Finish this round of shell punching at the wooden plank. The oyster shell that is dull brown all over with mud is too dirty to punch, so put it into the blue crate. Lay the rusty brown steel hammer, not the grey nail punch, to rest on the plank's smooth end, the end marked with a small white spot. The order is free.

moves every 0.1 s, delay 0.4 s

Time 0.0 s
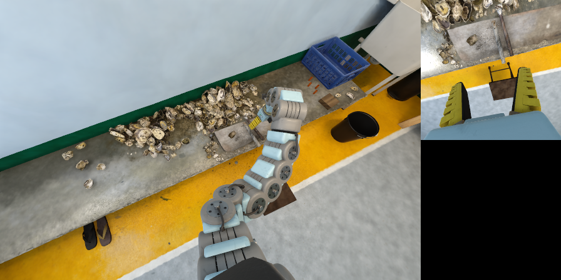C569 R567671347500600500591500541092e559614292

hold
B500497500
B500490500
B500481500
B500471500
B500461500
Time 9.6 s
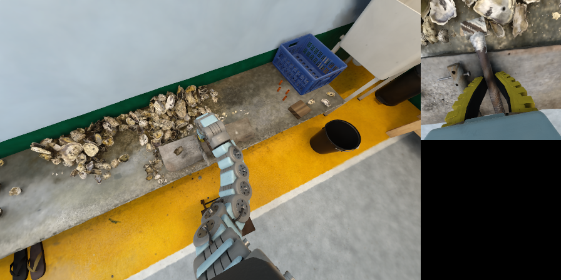C569 R489712342500600500587500549017e518643292

R500470502
R500469501
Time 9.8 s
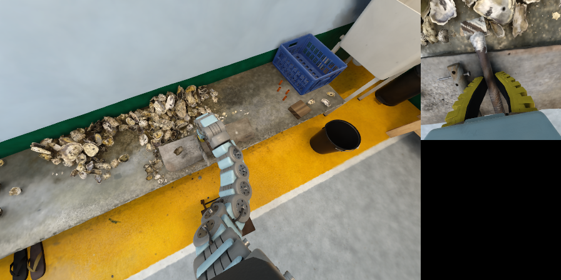C569 R489712342500600500587500549016e518643292

R500473501
R500485502
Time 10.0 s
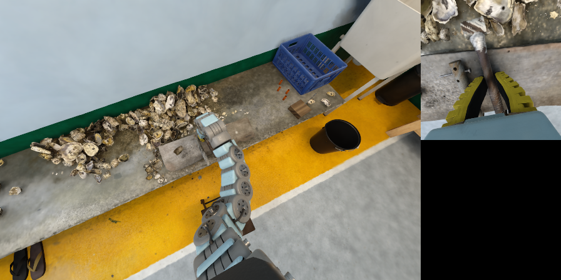C569 R490709341500600500587500549016e519641293

R500494502
R499498500500500499500
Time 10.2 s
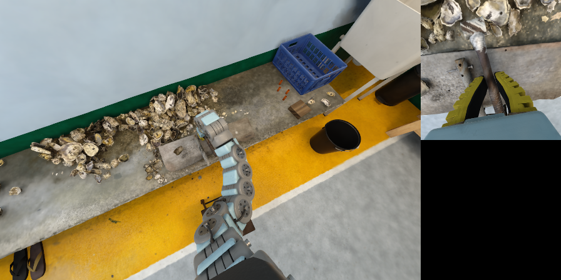C569 R490703341500600500587500549016e521639293

hold
R500498501
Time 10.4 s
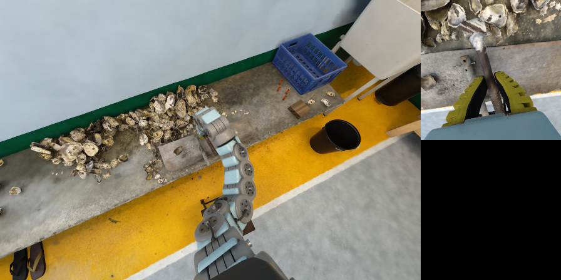C569 R490697341500600500587500549016e522636294

R503497502499501500500
R513497504499506500500
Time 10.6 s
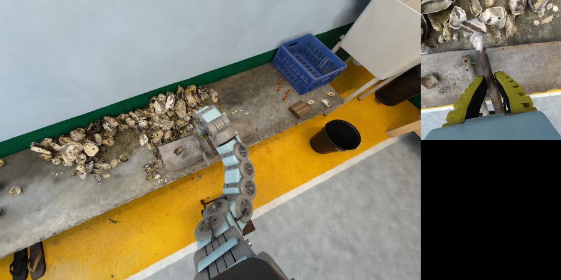C569 R490696341500600500587500549016e522635294

R524497507500513500500e515494500
R529497508500517500500e517493500
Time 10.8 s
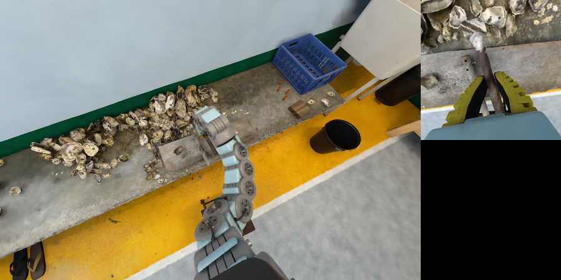C569 R490697341500600501587499549016e522635294

R529497507499518499500e516496500
R525496506500518500500e512497500
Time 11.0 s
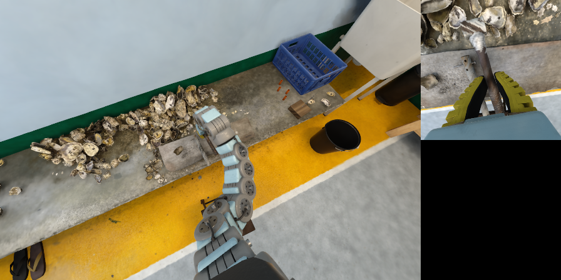C569 R490696341500600500588500548016e522635294

R522497506500518500500e513495499
R522498506500518499500
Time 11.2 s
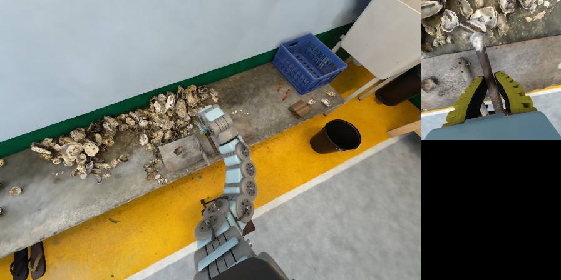C569 R495696343500600500592500540016e525634294

R521498507500518499500
R521497507500518500500e509502501
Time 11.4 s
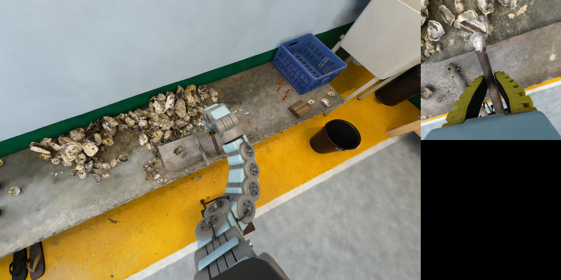C569 R502696344500600500597500526016e528633294

R521497506500518500500e509502501
R521498506499518500500e508498503
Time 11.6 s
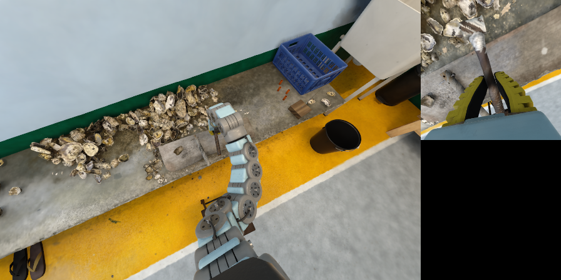C569 R507696345500600500599500512016e531633294

R521498506499518500500e507495503
R521498507500518500500
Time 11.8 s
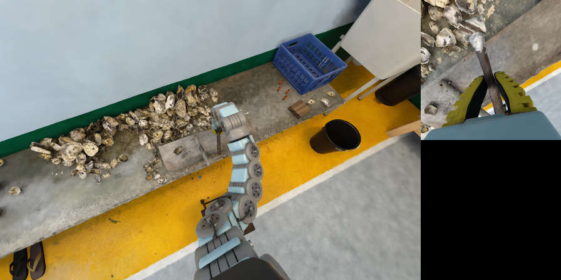C569 R511696346500600500600500498016e533633294

R522499506500518499500
R521501506500518499500
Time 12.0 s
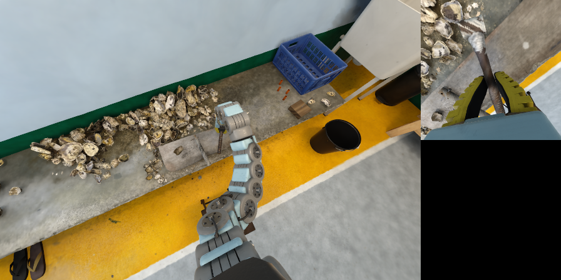C569 R516695348500600500599500484016e535633294

R522503507500518500500
R523507506501518500500
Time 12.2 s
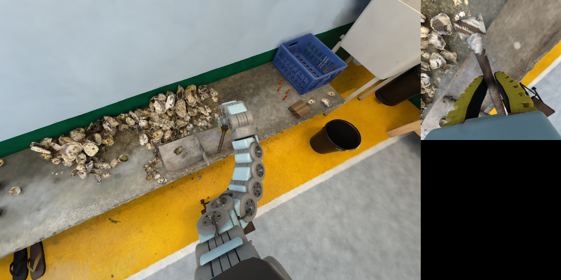C569 R521696349500600499595500470016e536633295

R522512505501518499500
R516519502500517499500
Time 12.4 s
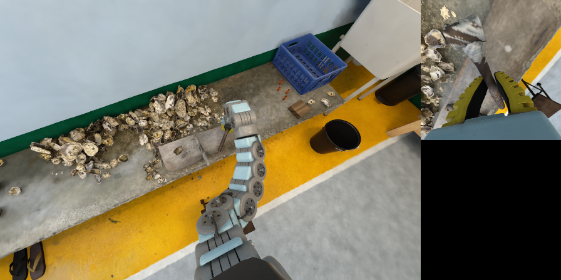C569 R526696350500600499590500457016e537632295

R508522500500514499500
R502520500501508499500
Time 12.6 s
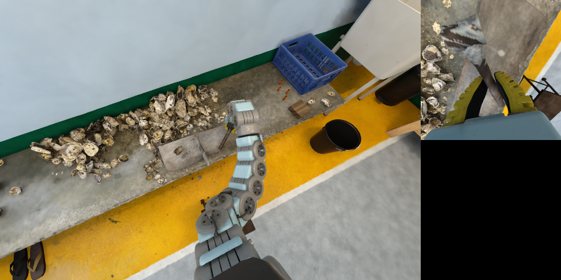C569 R531697351499600498583500444015e539632296

R499516500
R499509501500500500500
